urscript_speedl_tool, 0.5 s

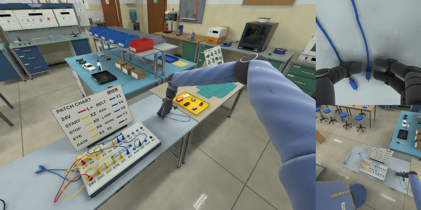R 49 745 797, -19 98 4, -65 -10 -75, 21, tips 0 -23 158, 15 21 160, -15 21 160. Base. Head -2 38. Camera 752, 0 62 78, 100 0 0

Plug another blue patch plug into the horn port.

speedl(in_tool([-0.009, 0.001, 0.006, -0.02, -0.01, -0.06]), a=5)
rq_move(219)
set_thumb([0.000, 0.002, 0.002])
set_index([0.000, 0.000, 0.000])
set_middle([0.000, 0.000, 0.000])
set_base([0.000, 0.000, -0.002])
set_head([0.00, 0.00])
